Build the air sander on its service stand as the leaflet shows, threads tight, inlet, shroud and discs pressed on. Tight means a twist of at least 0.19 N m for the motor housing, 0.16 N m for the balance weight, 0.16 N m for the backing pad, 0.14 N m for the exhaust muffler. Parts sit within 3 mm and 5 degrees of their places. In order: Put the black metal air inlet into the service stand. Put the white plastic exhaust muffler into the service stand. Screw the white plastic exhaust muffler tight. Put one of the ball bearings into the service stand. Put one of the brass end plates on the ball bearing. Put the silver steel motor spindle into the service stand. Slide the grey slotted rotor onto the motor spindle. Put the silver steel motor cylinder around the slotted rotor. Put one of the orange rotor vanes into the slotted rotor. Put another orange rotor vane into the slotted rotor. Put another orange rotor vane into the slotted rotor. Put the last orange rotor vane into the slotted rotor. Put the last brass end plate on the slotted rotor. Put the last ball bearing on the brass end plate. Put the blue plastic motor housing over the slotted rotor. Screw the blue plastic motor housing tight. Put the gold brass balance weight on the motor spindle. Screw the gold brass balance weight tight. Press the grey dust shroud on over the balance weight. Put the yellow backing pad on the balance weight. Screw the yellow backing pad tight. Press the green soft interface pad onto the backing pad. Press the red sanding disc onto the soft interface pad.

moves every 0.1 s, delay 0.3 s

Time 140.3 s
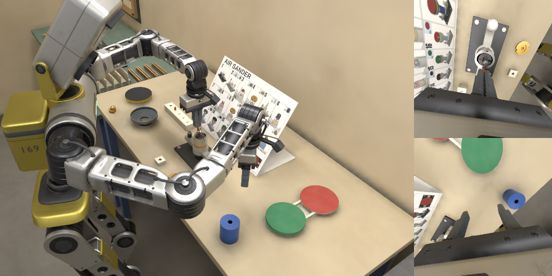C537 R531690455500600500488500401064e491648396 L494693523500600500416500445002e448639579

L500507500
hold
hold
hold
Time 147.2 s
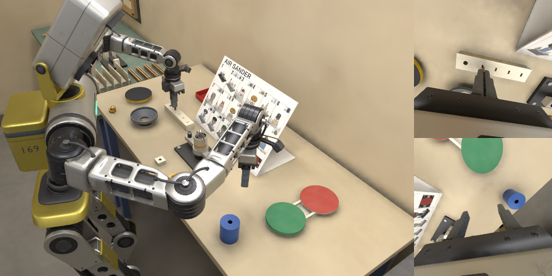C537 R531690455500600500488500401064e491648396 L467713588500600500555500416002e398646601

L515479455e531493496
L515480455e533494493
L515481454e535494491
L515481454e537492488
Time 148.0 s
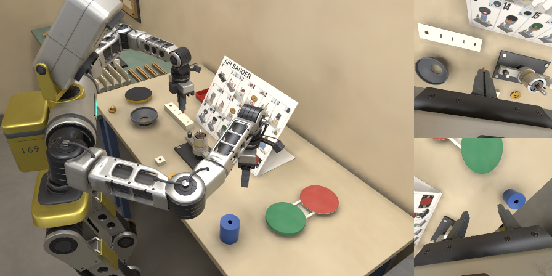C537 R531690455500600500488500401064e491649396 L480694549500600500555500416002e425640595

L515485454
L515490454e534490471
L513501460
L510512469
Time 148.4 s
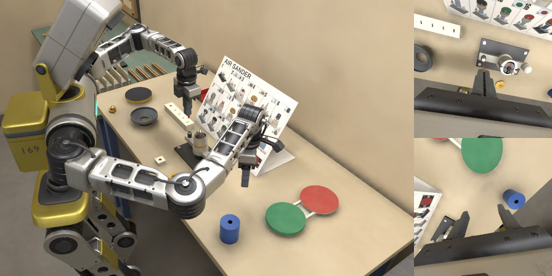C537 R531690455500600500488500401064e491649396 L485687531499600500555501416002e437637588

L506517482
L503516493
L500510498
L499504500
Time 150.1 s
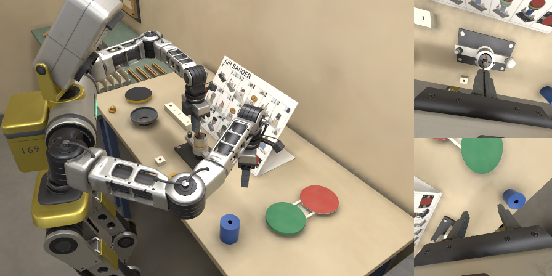C537 R531690455500600500488500401064e491649396 L493695516500600500555500416002e452640575

L499509500
L500503500
hold
hold
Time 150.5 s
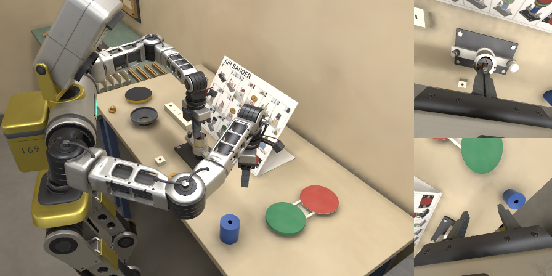C537 R531690455500600500488500401064e491649396 L493700516499600500555500416002e452642575

L500500500500500500511
hold
hold
hold
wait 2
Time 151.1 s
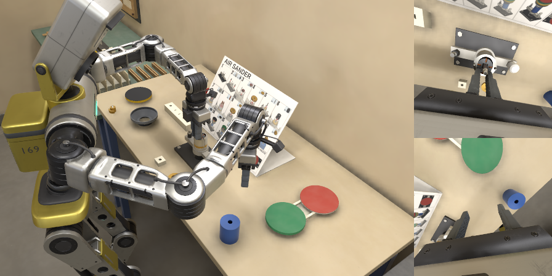C537 R531690455500600500488500401064e491649396 L493700516500600500555500416013e452642575

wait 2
L500491500500500500540
L500481500500500500540
L500477499500501500540
L498482497500504500529e500488499
L493495489500508500500
L486510481500510500500
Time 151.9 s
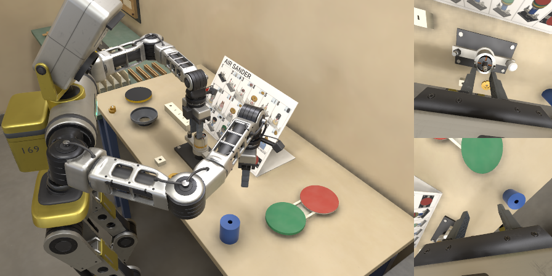C537 R531690455500600500488500401064e491649396 L493696516500600500555500416046e451641575

L481522474500510500500
L478530470500509500500
L478534468500509500500
L478534469500510500500
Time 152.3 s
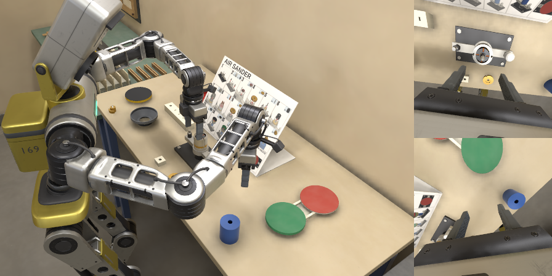C537 R531690455500600500488500401064e491649396 L489695510500600500545500410075e454640573

L480531472500510500500
L482527476500508500500
L487520482499506500500
L492513488500504500500
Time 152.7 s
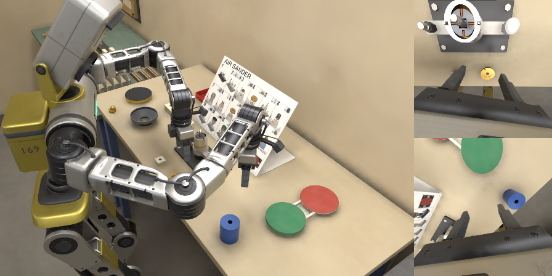C537 R531690455500600500488500401064e491649396 L479709497500600500531500405075e459648565

L496506494500502500500e503500494
hold
hold
hold
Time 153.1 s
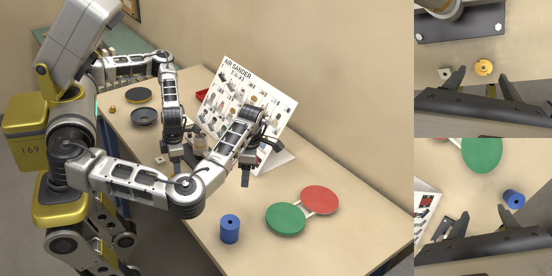C537 R531690455500600500488500401064e491649396 L475717491500600500524500403075e461651560

hold
hold
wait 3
L500506500500501500500
L500513501500502500500
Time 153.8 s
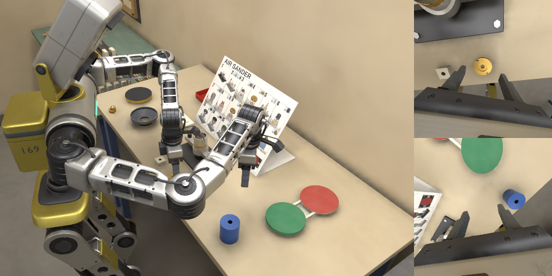C537 R531690455500600500488500401064e491649396 L474717490500600500523500403075e461651560

L500518501499503500500
L500520500499504500500
L499518500
L500513500
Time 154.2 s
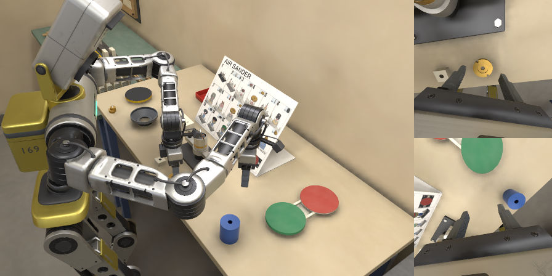C537 R531690455500600500488500401064e491649396 L474721490500600500521500402075e461652560

L500507500
L500502500
hold
hold
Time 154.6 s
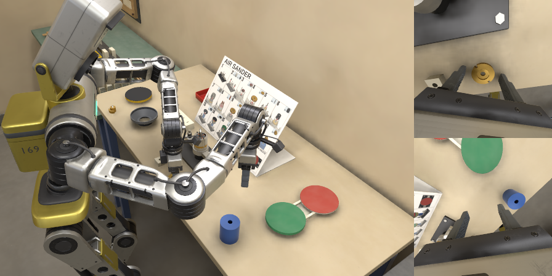C537 R531690455500600500488500401064e491649396 L474728490500600500518500402075e461657560

L500500500500500500460
L500500500500500500460
L500500500500500500460
L500500500500500500460
L500500500500500500490
L500500500500500500490
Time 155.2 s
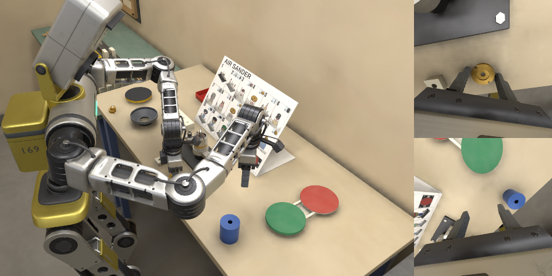C537 R531690455500600500488500401064e491649396 L474728490500600499518500402049e461657560

L500500500500500500490
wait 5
L500490500501497500500
L500479500501493500500
L501469501500488500500
L503463504500484500500e500479505
L506460507500482500500
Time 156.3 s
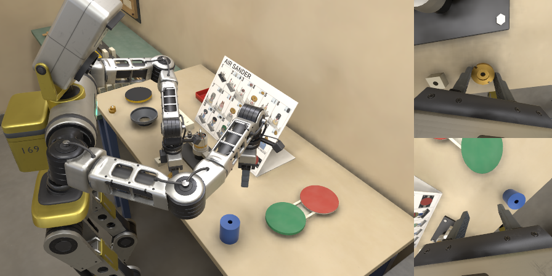C537 R531690455500600500488500401064e491649396 L474725490500600500521500402049e461656560

L508462509500481500500
L510465513500481500500
L513468517500481500500
L516472520500480500500
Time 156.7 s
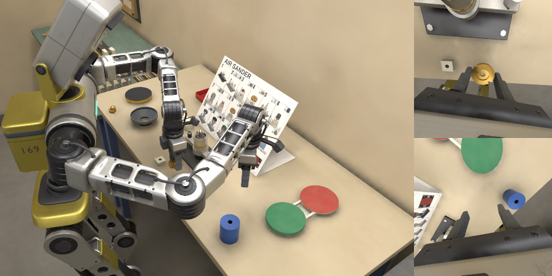C537 R531690455500600500488500401064e491649396 L476709492500600500544500410049e460648562

L519475523500481500500
L523476529500481500500
L526478533500481500500
L526484532500481500500
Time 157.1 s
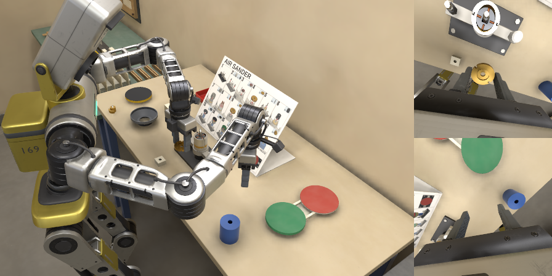C537 R531690455500600500488500401064e491649396 L483695501500600500571500429049e457640569

L522491528501481500500e493493508
L516498520501482500500e496494504
L511504513500484500500
L506508507500488500500
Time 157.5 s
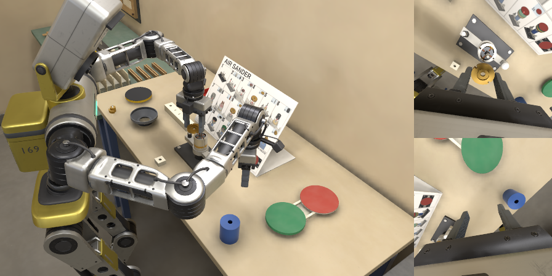C537 R531690455500600500488500401064e491648396 L493688515500600500588500452049e452637574

L502507503500492500500
L500504500500496500500
hold
hold
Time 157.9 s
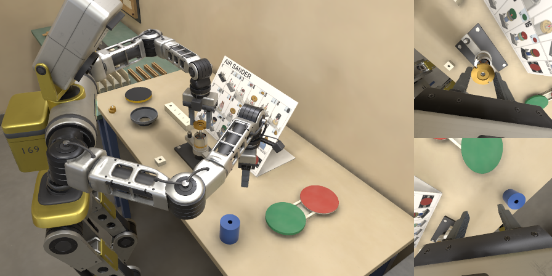C537 R531690455500600500488500401064e491649396 L497690519500600500595500469049e452637575

L500500500
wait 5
L500505500
L500510500
L500515501
L500517501
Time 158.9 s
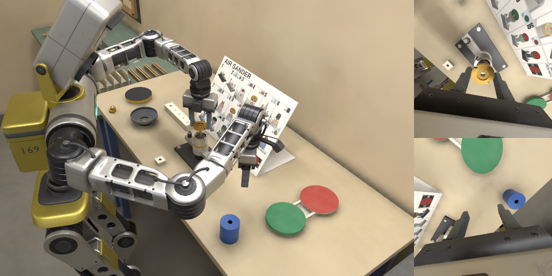C537 R531690455500600500488500401064e491649396 L496690518500600500596500471049e452638575

L500518500
L500516500
L500510500
L500503500500500499500
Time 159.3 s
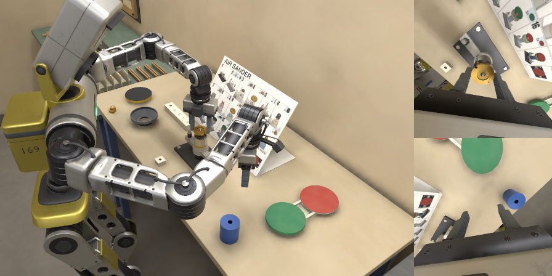C537 R531690455500600500488500401064e491649396 L497696519500600500596500471049e452641575

hold
hold
L500501500500500500515
hold
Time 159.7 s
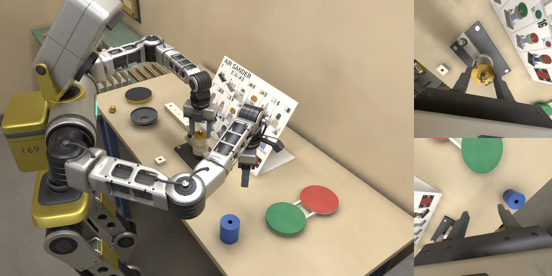C537 R531690455500600500488500401064e491649396 L497701519500600500596500471049e452643575

hold
hold
hold
hold
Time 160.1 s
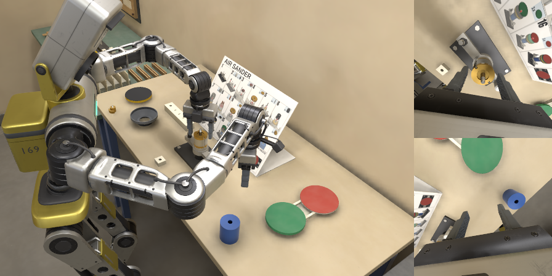C537 R531690455500600500488500401064e491649396 L497701519501600500596499471064e452643575

L500490500
L500480501
L500473504
L501472511501500501500
L501475525
L501481539e481491519
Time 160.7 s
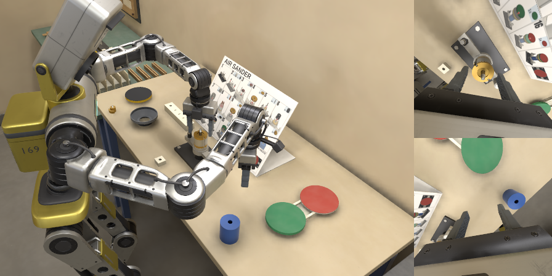C537 R531690455500600500488500401064e491649396 L497697519501600500596499471064e451641576

L502486549e476492522
L502488551
L502490547
L502491541
